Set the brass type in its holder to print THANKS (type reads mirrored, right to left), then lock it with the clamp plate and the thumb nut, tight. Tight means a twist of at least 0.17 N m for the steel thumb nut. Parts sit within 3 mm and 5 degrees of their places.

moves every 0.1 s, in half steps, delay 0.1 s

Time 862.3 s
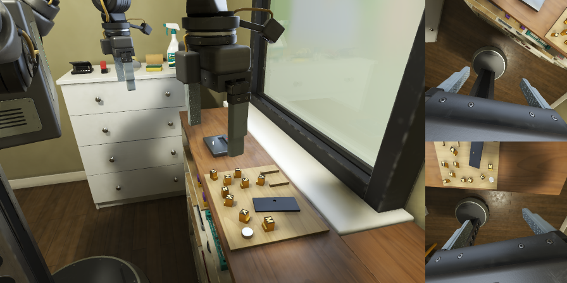C527 R501542334500600500550500414110e462461287 L439546428500600500550500414110e413448480

hold
R500494500 L500494500
R500480500e500482500 L500480500e500482500
R500464500e500464500 L500464500e500464500
R498450502e498452500 L498450500e498452500
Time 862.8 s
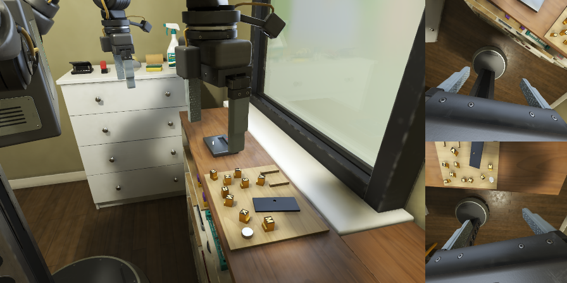C527 R501539334500600500550500414110e462460287 L439543428500600500550500414110e413447480

R498446502e496450502 L498448500e496452502
R500450500e498454502 L500452500e498454502
R500456500e500458500 L500458500e500456500
R500464500e502460498 L500462500e502460500
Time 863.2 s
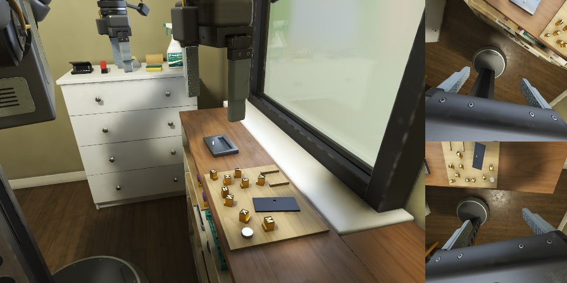C527 R501529334500600500550500414110e462450287 L439533428500600500551500414110e412437480

R500474500e506468498 L500472500e508466500
hold
hold
hold
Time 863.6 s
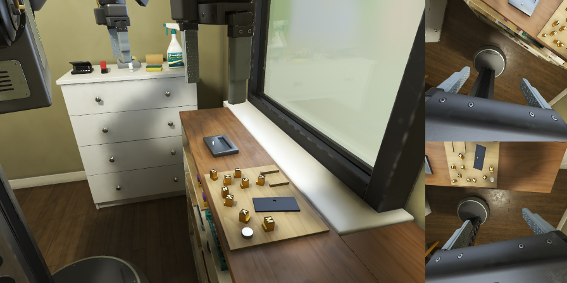C527 R501525334500600500550500414110e463443287 L439528428500600500550500414110e413430480

hold
hold
hold
hold
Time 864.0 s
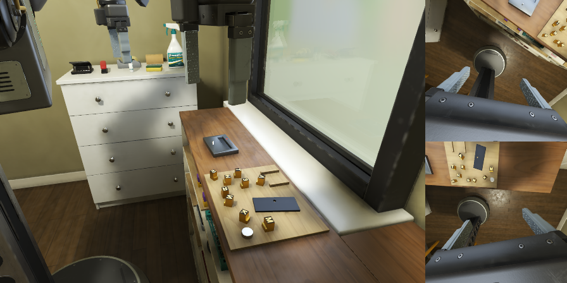C527 R501525334500600500550500414110e463444287 L439528428500600500550500414110e413430480

R500502496502502500500
R502506490504502500500
R503512484506504500500e491520478
R503518480510504500500e489526473
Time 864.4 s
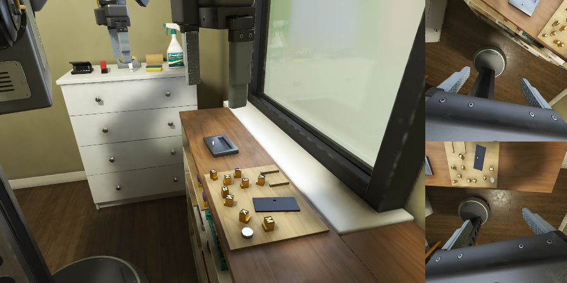C527 R502525333500600502550502413110e462445285 L439528428500600500550500414110e413430480

R503524478512504501500e488536465
R503530478514506501500e490546461
R503538480516506503500e490556457
R503546484518504503500e492566458
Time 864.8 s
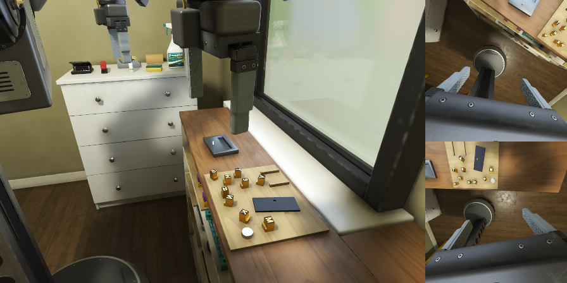C527 R502531329499599511546510412110e460452278 L439528428500600500550500414110e413430480

R502556490520502505500e496578460
R502564498520498505500e504586466
R504572510522496505500e509594472
R503578524522494505500e517600481 L500500502
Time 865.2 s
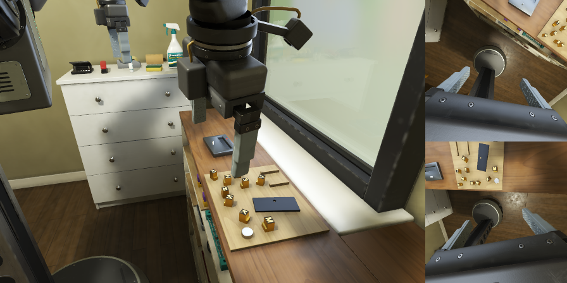C527 R503543327496597525545524414110e459468270 L439528428500600500550500414110e413431480

R502580540522490505500e524602491
R501580556520484505500e536602504
R501578572518478505500e547596520
R500574586516474503500e557592533
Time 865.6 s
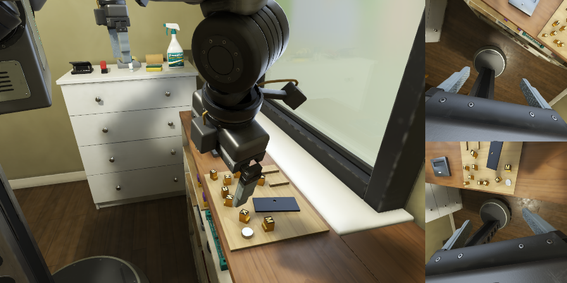C527 R503560336489591539551539424110e464489268 L439528428500600500550500414110e413430480

R500568596514470501500e564582547 Le500498500
R501560602512466499500e569566559
R503550606508462496500e573550571
R501542602502460494500e578536584
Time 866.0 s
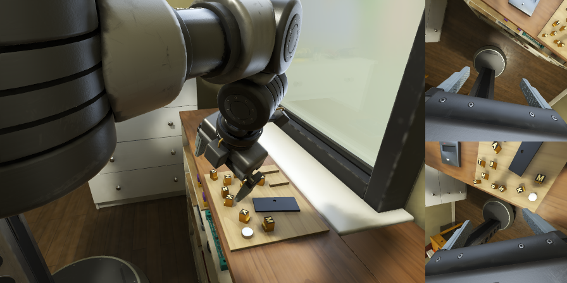C527 R503572353480587544564546439110e477506277 L439528428500600500550500414110e413430480

R501532598498460490500e574518588
R504524592497458486500e570504591
R506516580493458484500e564484591
R513510569491460482500e560474593
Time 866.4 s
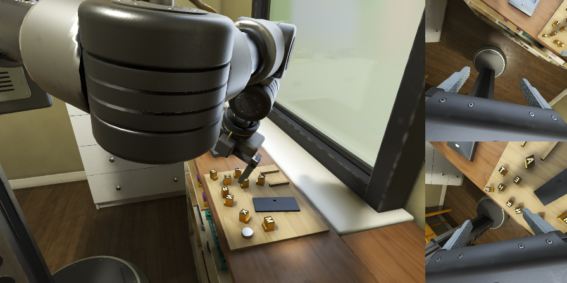C527 R504580376473589536584540464110e492511295 L439528428500600500551500414110e413430480

R519502557487462479500e550464590
R524496547485464477500e546454590
R528492537485466477500e536444582
R533488526485470477500e527444569
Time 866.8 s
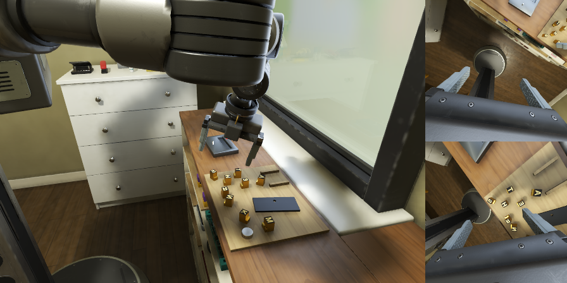C527 R508580387479596521596524485110e503504315 L439528428500600500550500414110e413430480

R535484520485474477500e519446563
R535482512485478479500e513448557
R532480507485482481500e508452550
R530480505487484483500e504456540
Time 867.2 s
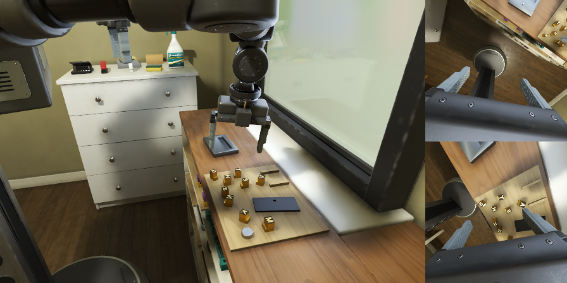C527 R516577391491599508600509501110e507493328 L439528428500600500550500414110e413430480

R524484503489488487500e503468530
R520484501492492490500e501474520
R512492501
R504496498498498498500
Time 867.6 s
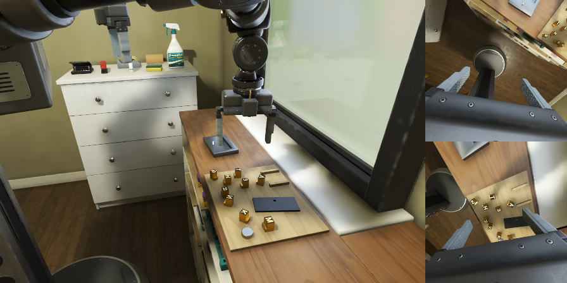C527 R520574391499600501600501509110e508485335 L439528428500600500550500414110e413430480

R500498500
R500500500
hold
hold
R496514506500500500460e502498510
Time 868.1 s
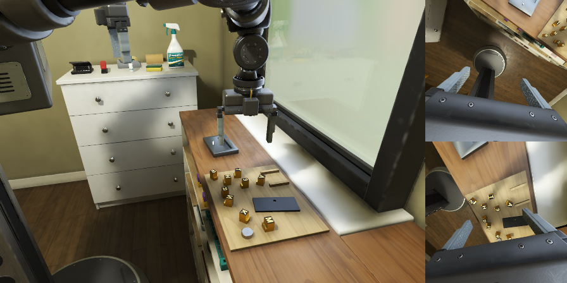C527 R521574391500600500600500509110e508485336 L439528428500600500550500414110e413431480

R494530510500500500460e503500520
R493548518500498500460e505510526
R493558520500498500460
R491562522500500500460
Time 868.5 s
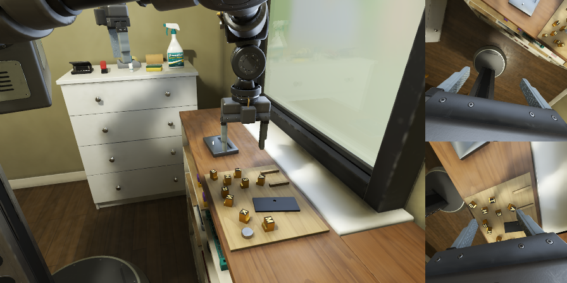C527 R520581394500600500599500510077e508485339 L439528428500600500550500414110e413430480

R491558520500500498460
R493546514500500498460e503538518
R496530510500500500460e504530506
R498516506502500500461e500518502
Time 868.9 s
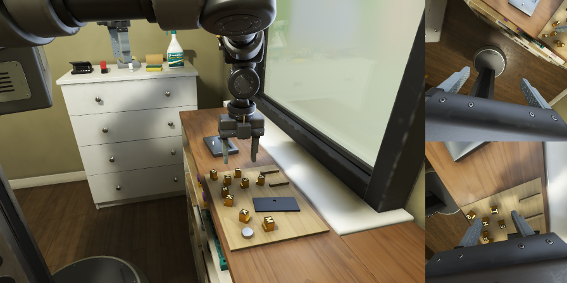C527 R518592397500600499599500510057e509493344 L439528428500600500550500414110e413430480

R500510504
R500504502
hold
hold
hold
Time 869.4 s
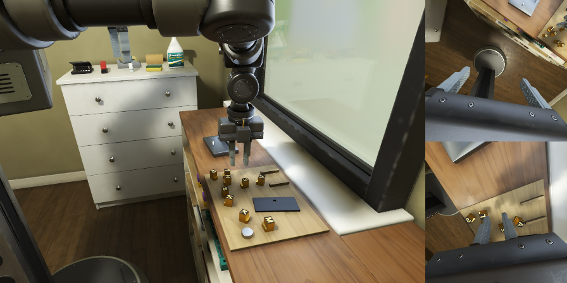C527 R518594398500600500599500510025e509496345 L439528428500600500550500414110e413431480

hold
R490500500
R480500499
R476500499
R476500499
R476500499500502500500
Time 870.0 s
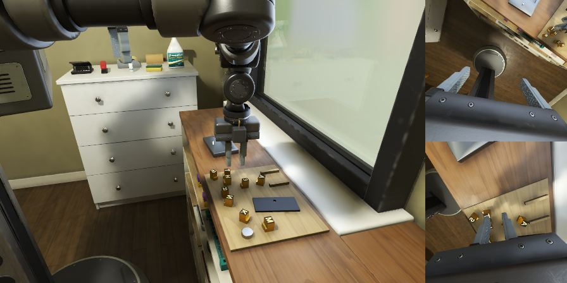C527 R515594398500600500599500510025e509496344 L439528428500600500550500414110e413431480

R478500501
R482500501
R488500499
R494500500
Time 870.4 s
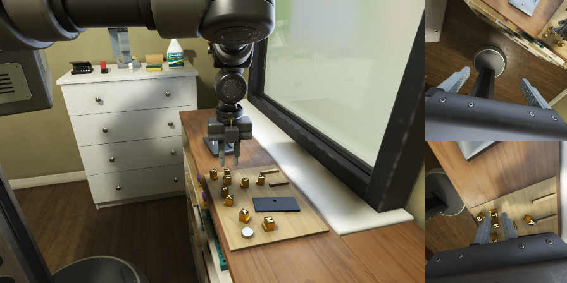C527 R511594398500600500600500509025e509496344 L439528428500600500550500414110e413431480

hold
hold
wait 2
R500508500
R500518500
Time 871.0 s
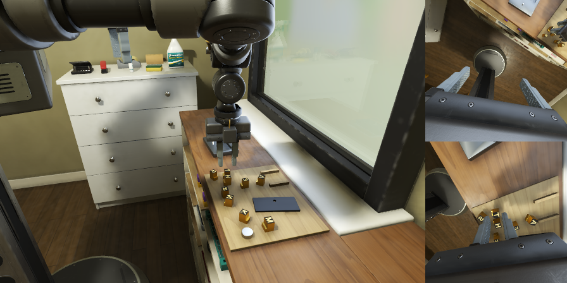C527 R510594398500600500600500509025e509496344 L439528428500600500550500414110e413431480

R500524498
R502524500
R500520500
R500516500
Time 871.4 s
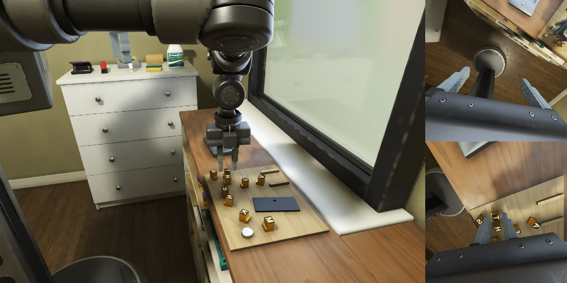C527 R510598398500600500600500510025e509499344 L439528428500600500550500414110e413431480

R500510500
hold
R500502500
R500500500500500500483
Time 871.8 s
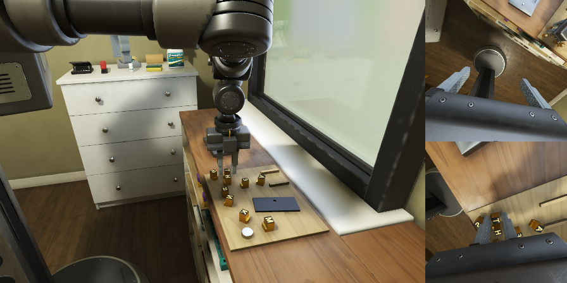C527 R510600398500600500600500510025e509501345 L439528428500600500550500414110e413431480

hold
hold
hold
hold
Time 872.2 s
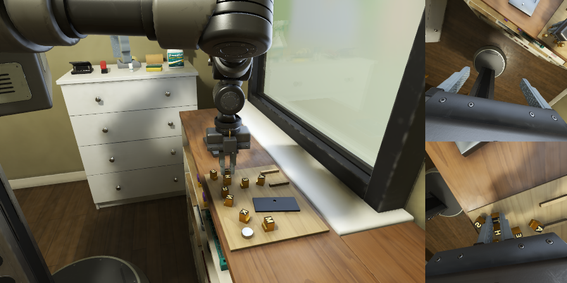C527 R510601398500600500600500510015e509501345 L439528428500600500550500414110e413431480

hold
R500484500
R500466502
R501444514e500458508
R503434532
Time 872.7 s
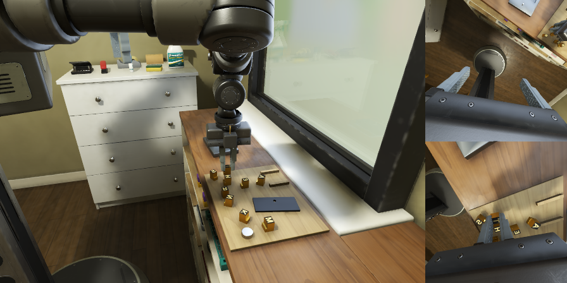C527 R510596398500600501600500509015e509499344 L439528428500600500550500414110e413431480

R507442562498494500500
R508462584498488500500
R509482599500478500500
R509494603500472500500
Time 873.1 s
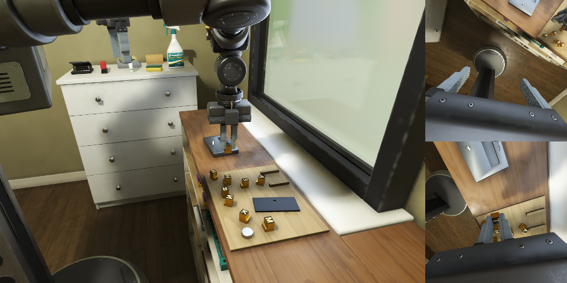C527 R511586411500600500599500515015e509492354 L439528428500600500550500414110e413431480

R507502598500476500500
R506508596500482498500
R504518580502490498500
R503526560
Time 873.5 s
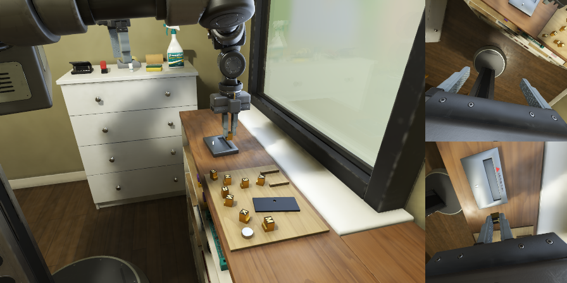C527 R513587432500600500595500531015e506492374 L439528428500600500550500414110e413431480

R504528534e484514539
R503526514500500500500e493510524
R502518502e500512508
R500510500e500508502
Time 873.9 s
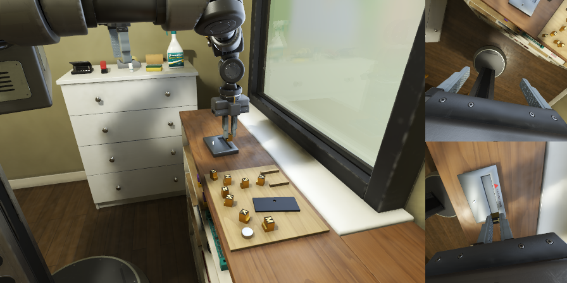C527 R514592438500600500595500531015e503496384 L439528428500600500550500414110e413430480

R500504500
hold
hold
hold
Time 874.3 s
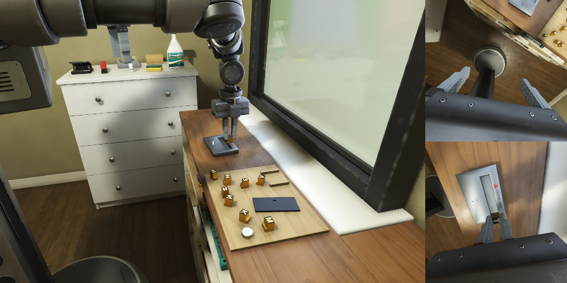C527 R514593438500600500595500531015e503497384 L439528428500600500550500414110e413430480

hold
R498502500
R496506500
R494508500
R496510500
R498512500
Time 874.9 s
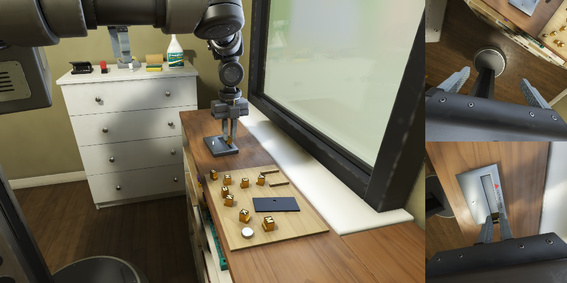C527 R513594438500600500595500531015e503498384 L439528428500600500550500414110e413430480

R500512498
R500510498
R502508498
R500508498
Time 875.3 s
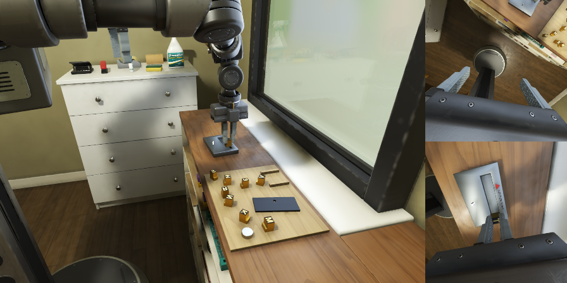C527 R513597438500600500595500531015e502499384 L439528428500600500550500414110e413430480

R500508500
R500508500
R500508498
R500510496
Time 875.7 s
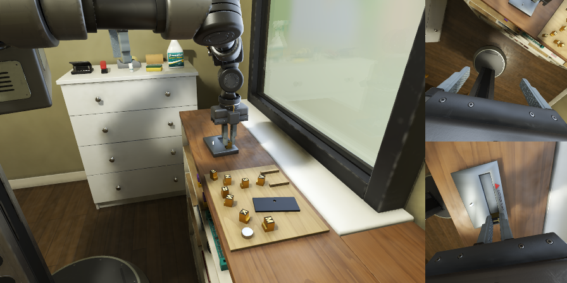C527 R513599438500600500595500531015e502501385 L439528428500600500550500414110e413430480

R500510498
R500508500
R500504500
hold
